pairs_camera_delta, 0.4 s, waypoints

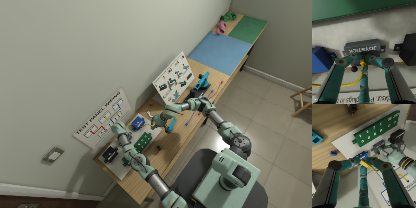R -17 152 1152, -45 46 77, -90 -24 -37, 16, tips 0 -21 147, 13 6 149, -12 6 149. L -248 259 1279, -2 42 91, -28 87 -41, 12, tips 0 13 147, 13 -7 147, -13 -6 148. Base. Camera 2069, -10 -52 -85

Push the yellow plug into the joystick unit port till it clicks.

R: position x=+0 y=+0 z=+1 grip=-15 thumb thumb_x=+0 thumb_y=+0 thumb_z=+0 index index_x=-4 index_y=-1 index_z=-2 middle middle_x=+4 middle_y=+0 middle_z=-1 | L: position x=-1 y=-1 z=+1 rotation rx=+0.1 ry=-0.1 rz=+0.0 grip=+4 thumb thumb_x=+0 thumb_y=+2 thumb_z=-2 index index_x=+1 index_y=-3 index_z=+0 middle middle_x=-3 middle_y=-2 middle_z=+0 | base forward=+0 left=+0 turn_left=+0.0
